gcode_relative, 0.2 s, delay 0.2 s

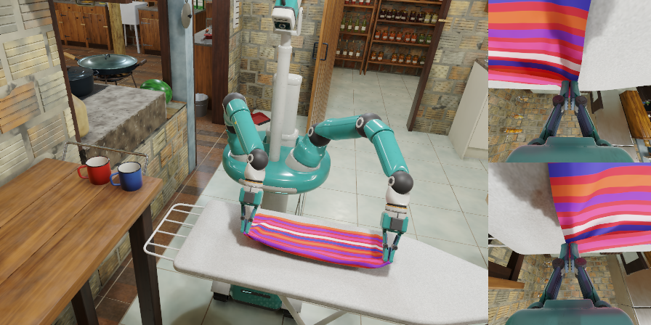R 679 8 947, 49 -1 -87, 1 100 -1, 2. L 678 462 948, 49 0 -87, 0 100 0, 2. Camera 1598 198 1737, -85 -19 -50, -24 97 5

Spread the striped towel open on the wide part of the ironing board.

T1 G91 G1 X-36.9 Y0.5 Z0.0 A0.2 B7.7 C0.0 S0.0
T2 G91 G1 X-37.0 Y-0.3 Z0.5 A0.4 B7.8 C0.0 S0.3
